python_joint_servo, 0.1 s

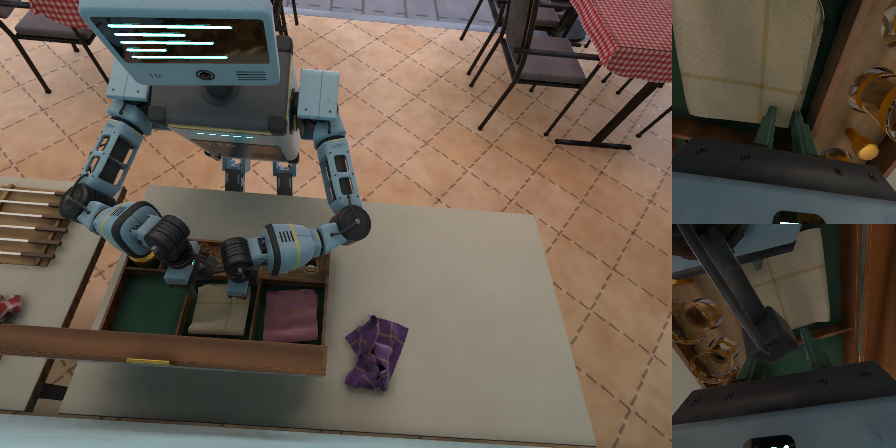R joints 102 17 -65 96 65 -103 -20, 539 -40 110, 19 7 -98, 98 0 19, 46. L joints 97 23 -70 97 68 -97 -22, 518 69 35, 7 -7 -100, -100 0 -7, 22. Torso joints 371. Base. Camera 849 292 1022, -50 3 -86, -5 100 6
right.servo_j([1.783, 0.301, -1.143, 1.681, 1.136, -1.791, -0.354])
right.gripper.move(0.046)
left.servo_j([1.686, 0.398, -1.225, 1.693, 1.184, -1.693, -0.388])
left.gripper.move(0.022)
torso.move(0.371)
base.move(0.000, 0.000, 0.000)

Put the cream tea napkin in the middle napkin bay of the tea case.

left.servo_j([1.683, 0.399, -1.226, 1.693, 1.182, -1.690, -0.389])
left.gripper.move(0.021)
